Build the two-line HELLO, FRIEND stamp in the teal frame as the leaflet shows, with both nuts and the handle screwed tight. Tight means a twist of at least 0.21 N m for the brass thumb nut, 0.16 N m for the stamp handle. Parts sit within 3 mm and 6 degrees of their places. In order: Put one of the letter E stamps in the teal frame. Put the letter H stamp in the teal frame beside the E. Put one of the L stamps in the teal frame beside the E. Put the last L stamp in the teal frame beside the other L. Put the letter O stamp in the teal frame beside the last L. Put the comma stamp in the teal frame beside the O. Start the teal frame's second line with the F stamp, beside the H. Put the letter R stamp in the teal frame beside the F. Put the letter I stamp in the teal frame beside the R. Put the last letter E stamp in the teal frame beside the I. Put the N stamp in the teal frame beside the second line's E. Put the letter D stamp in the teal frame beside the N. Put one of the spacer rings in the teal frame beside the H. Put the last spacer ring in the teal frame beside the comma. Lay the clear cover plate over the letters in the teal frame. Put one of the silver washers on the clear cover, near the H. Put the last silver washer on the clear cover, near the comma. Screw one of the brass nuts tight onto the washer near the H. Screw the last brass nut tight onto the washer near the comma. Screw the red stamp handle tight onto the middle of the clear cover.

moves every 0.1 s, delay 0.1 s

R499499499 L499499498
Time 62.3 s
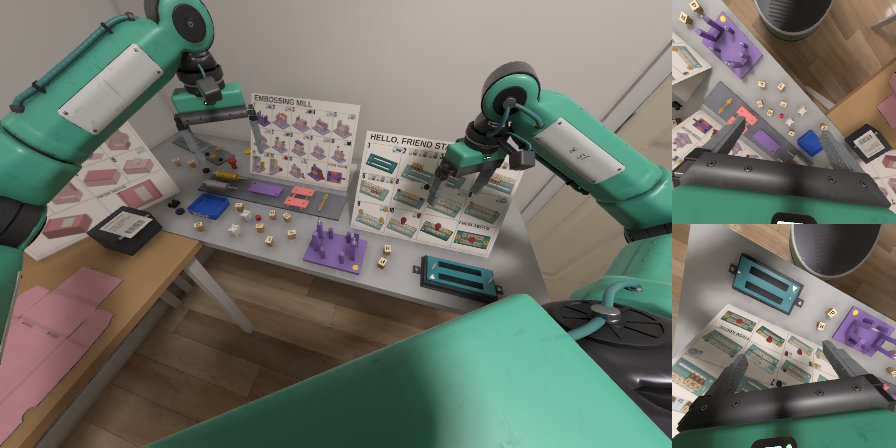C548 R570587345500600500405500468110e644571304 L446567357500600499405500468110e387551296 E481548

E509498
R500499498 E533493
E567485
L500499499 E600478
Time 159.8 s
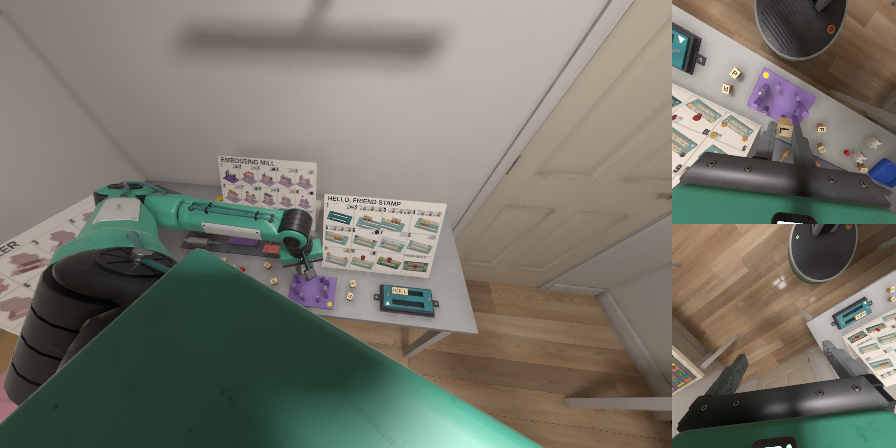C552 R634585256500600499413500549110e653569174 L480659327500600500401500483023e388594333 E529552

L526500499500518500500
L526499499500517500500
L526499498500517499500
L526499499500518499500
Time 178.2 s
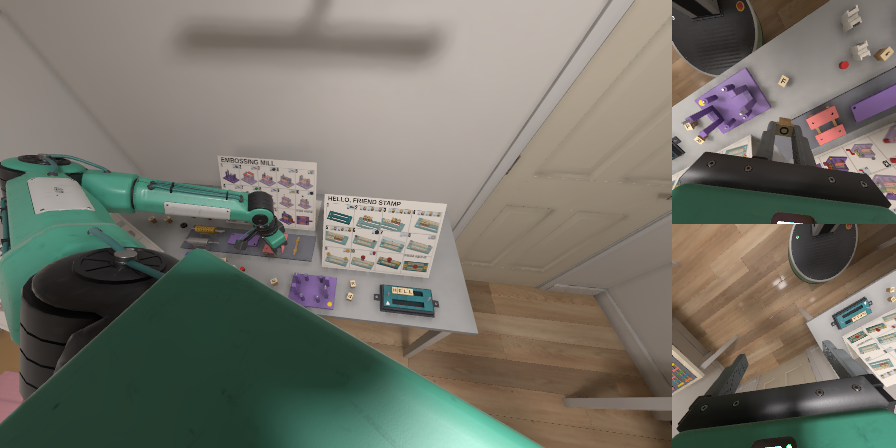C552 R634585257500600499413500549110e653569174 L454664347499600500434500575023e372571326 E529552

L547491487500514500500e532520527
L548494487500514499500e536523527
L548497486500514499500e539525526
L549498486500514500500
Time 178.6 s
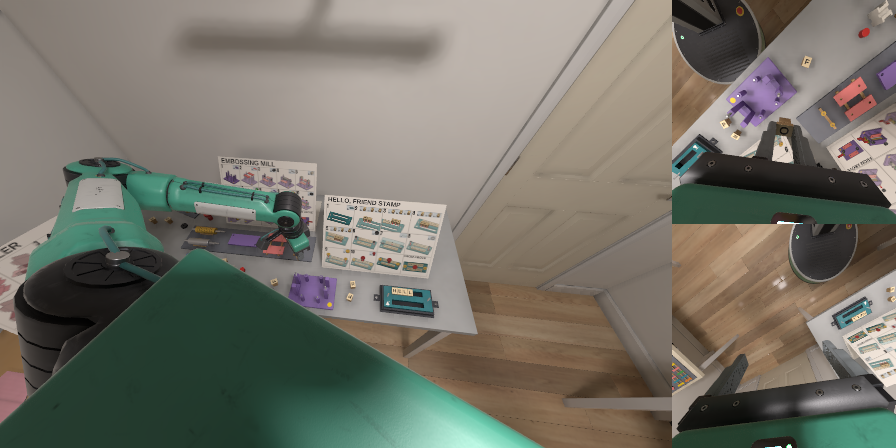C552 R634586256500600499413500549110e653569174 L474660342500600500450500587023e385580336 E529552

L549498486500513500500
L549499486500513500500
L550500488500513499500
L551502489500513499500
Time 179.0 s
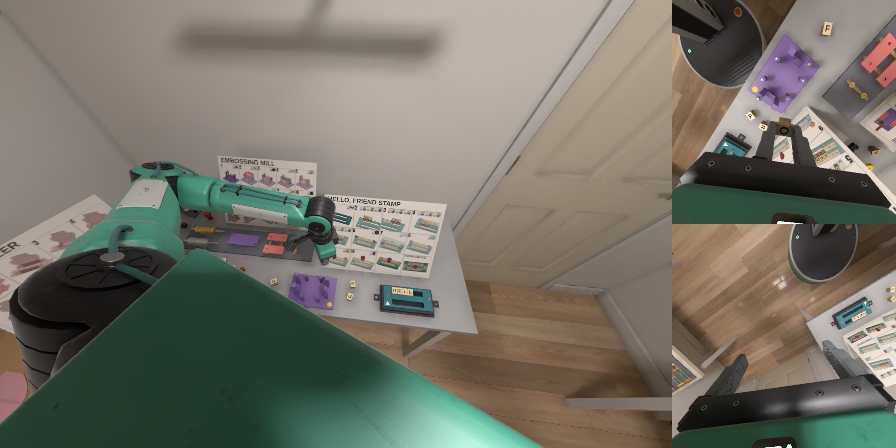C552 R634585256500600499413500549110e653569174 L495659336499600500468500595023e404590346 E529552

L551504489500512500500e555515515
L551505488500511500500e556513512
L550507489500510499500e555512508
L549509489500509499500
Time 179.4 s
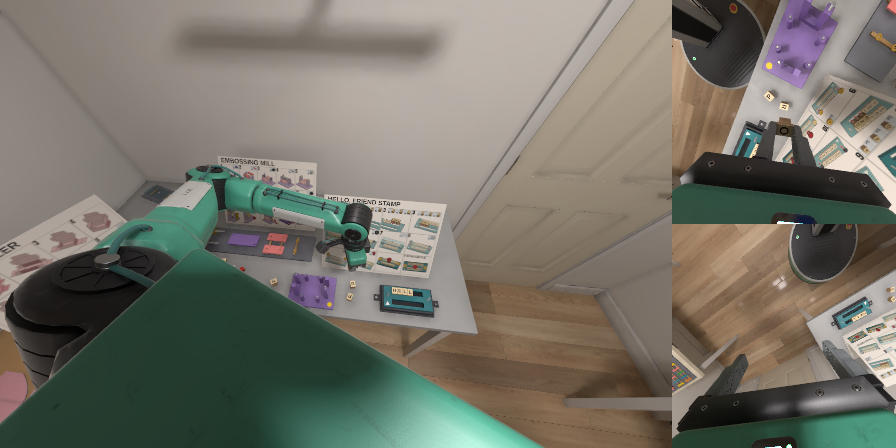C552 R634585256500600499413500549110e653569174 L517661332499600500486500599023e427597352 E529552

L547511490501508499500
L546513491501507499500
L545515493500506499500
L545516494500506500500
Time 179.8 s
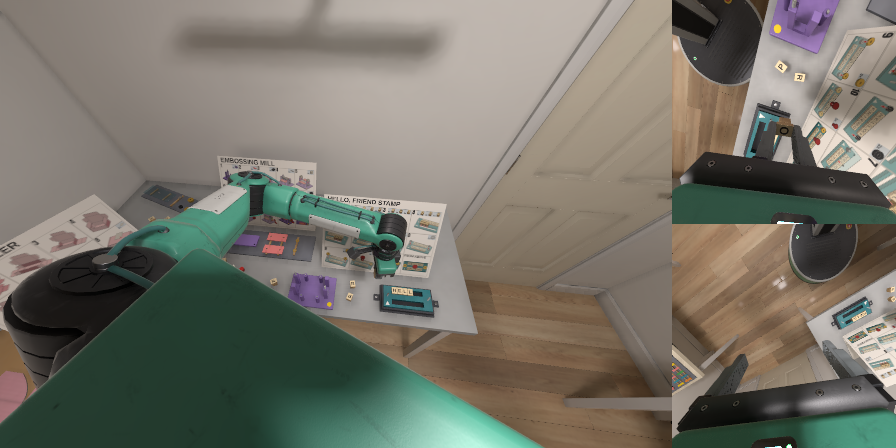C552 R634585256500600499413500549110e653569174 L538665327500600500498500600023e448602352 E529552

L546516495500505500500
L547515496501505499500
L546513497501506499500
L543513497500506499500e544501486
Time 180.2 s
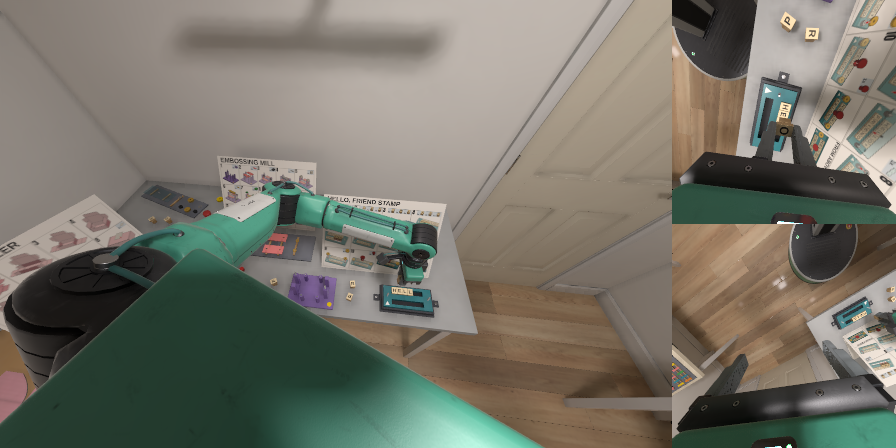C552 R634585256500600499413500549110e653569174 L558672325499600500506500600023e468606347 E529552

L534515497500504499500
L525518497501503499500
L512519498
L503517500
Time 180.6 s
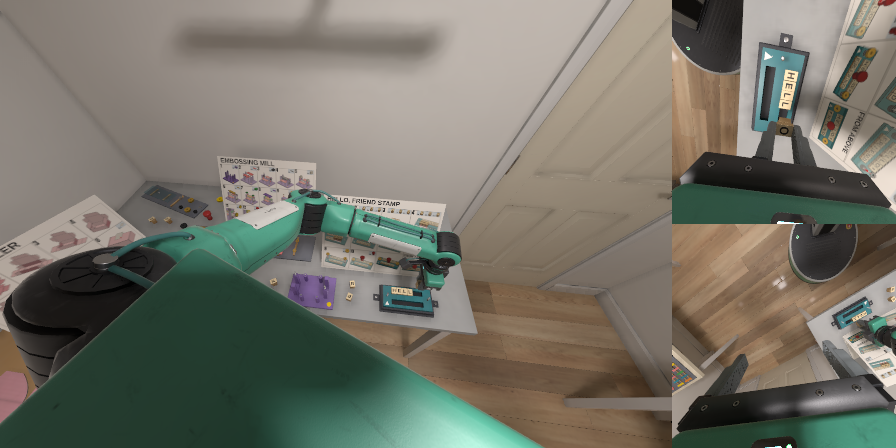C552 R633585256500600499413500549110e652569174 L573680324499600500513500599023e483608341 E529552

L497514501
L497512500
L498510499
L499508499
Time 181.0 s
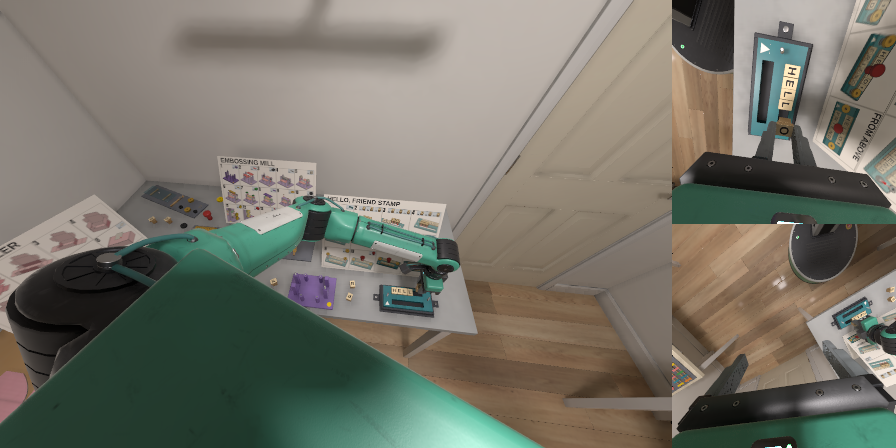C552 R633585256500600499413500549110e653569174 L574686324500600500513500599023e484610339 E529552

L499507499
L499506500
L498504499
L498502499
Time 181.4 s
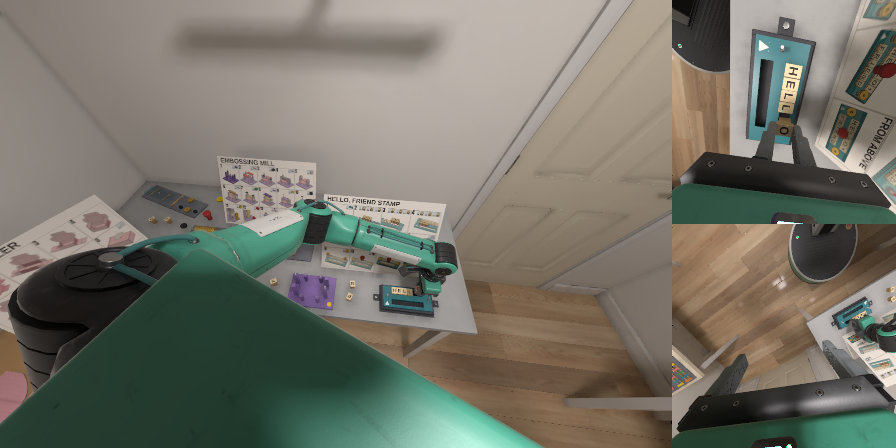C552 R634585256500600499413500549110e652569174 L574690324500600501513499599023e485612338 E529552

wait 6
L498499499
hold
L498499500
L498499500
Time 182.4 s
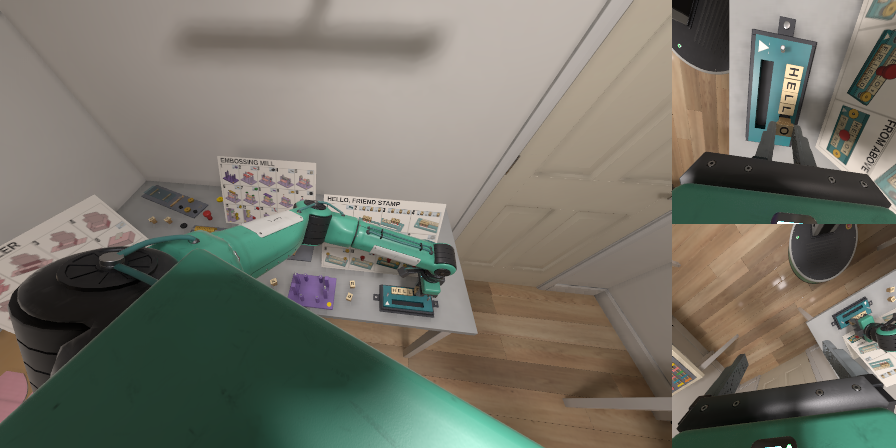C552 R634585256500600499413500549110e653569174 L574691323500600501513500599023e484612338 E529552

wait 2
L499500500
L499502500499500500500
L499503499
L499504499
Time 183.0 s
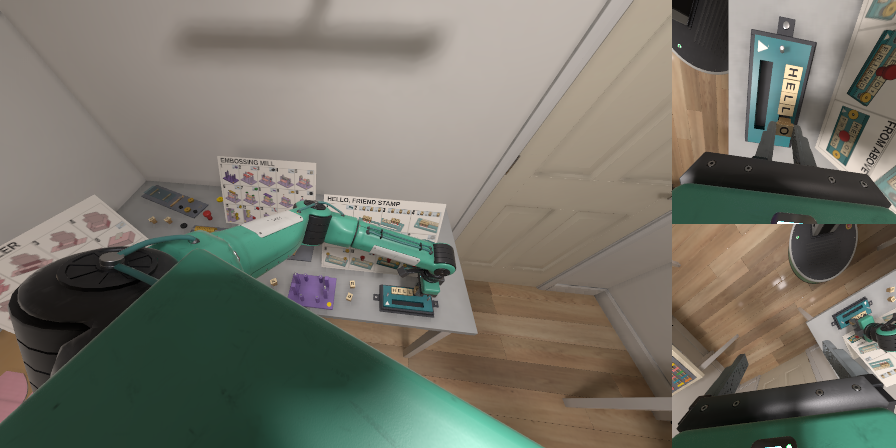C552 R634585256500600499413500549110e653569174 L574691324500600500513500599023e484613337 E529552

L499503500
L499502500
hold
hold
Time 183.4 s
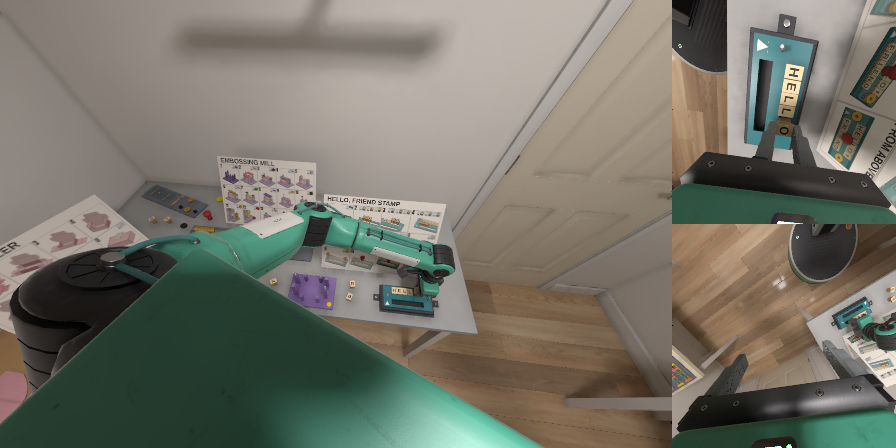C552 R634585256500600499413500549110e652569174 L574693324500600500513500599023e485613337 E529552

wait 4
L498500499501500500500
L498501499
L499502499
hold
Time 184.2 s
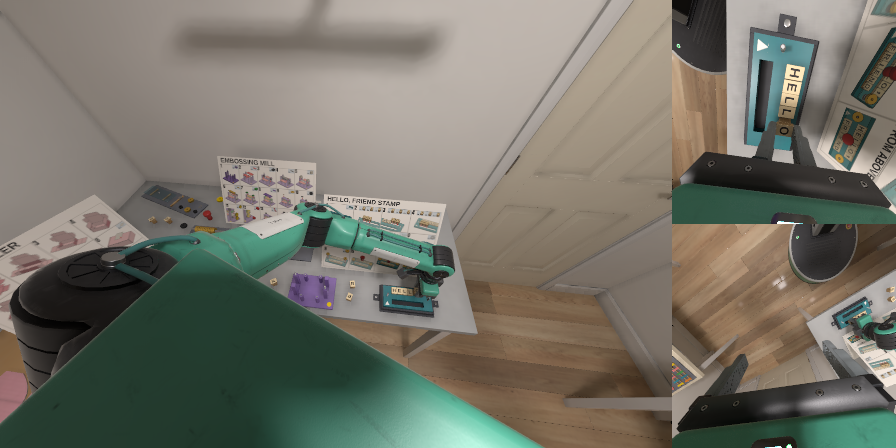C552 R634585256500600499413500549110e653569174 L574693323500600500513500599023e485614337 E529552

L499501500
hold
hold
hold
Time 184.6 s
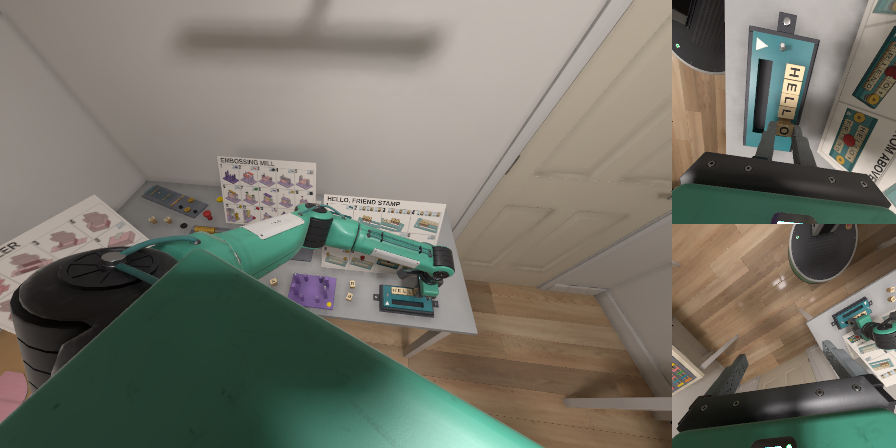C552 R634585256500600499413500549110e653569174 L574694323500600500513500599023e485614336 E529552

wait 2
L499500500
L499501499
L498502499
L498503499
L496504500
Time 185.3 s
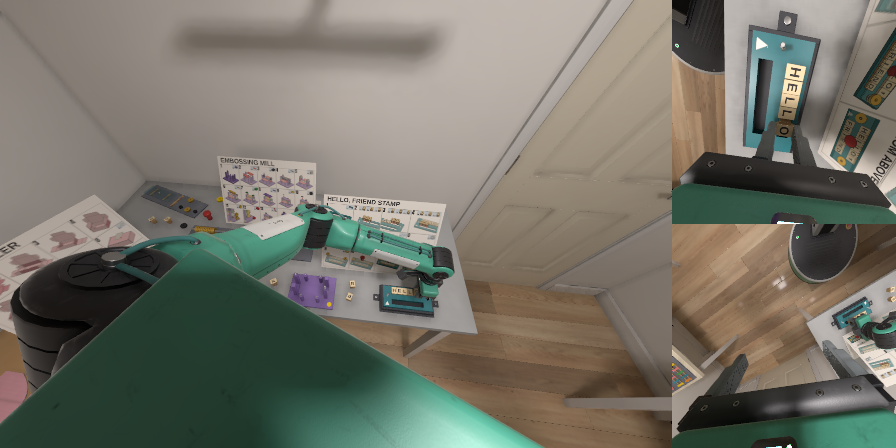C552 R634585256500600499413500549110e652569174 L574695323500600500513500599023e485614336 E529552

L495504500
L494503500
L496502499
L498501499
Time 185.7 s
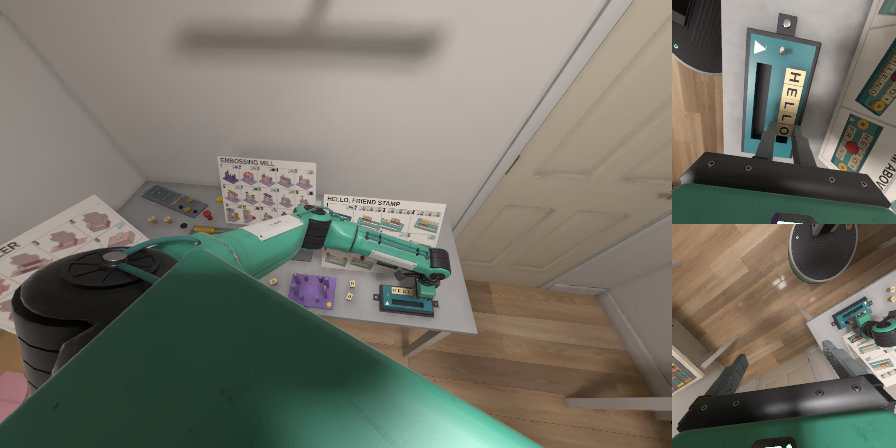C552 R634585256500600499413500549110e653569174 L573697323500600500513500599023e484615336 E529552

L499501499
hold
hold
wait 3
L499499500500500499514
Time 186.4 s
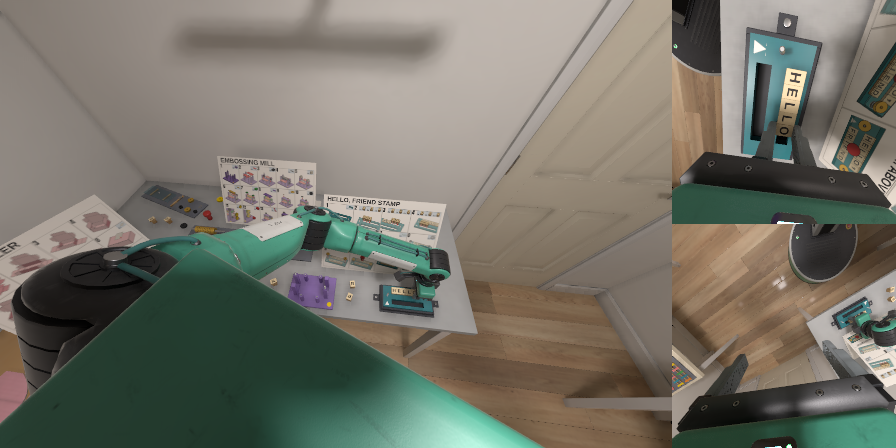C552 R634585256500600499413500549110e653569174 L573698323500600501513500599023e484615335 E529552

L499499500500500499507
L498499500500500500500
hold
hold
L499499499
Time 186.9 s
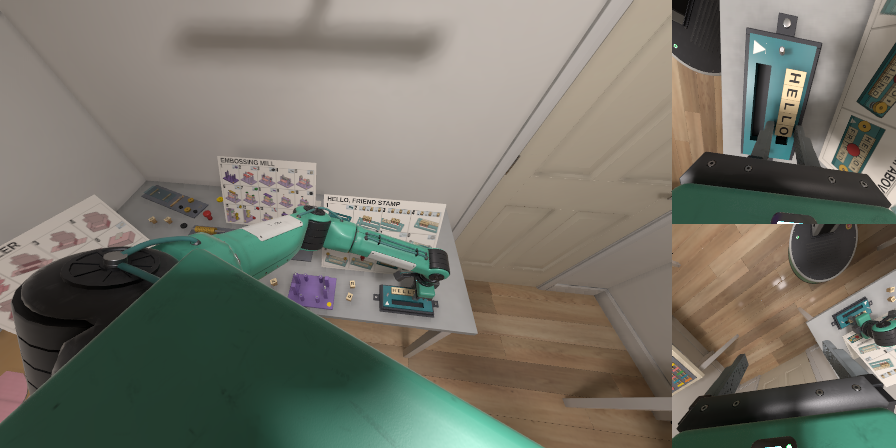C552 R634585256500600499413500549110e652569174 L573698323500600500513500599030e484615336 E529552

hold
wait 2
L498490500
L497481500e499490508
L493471502500501500500
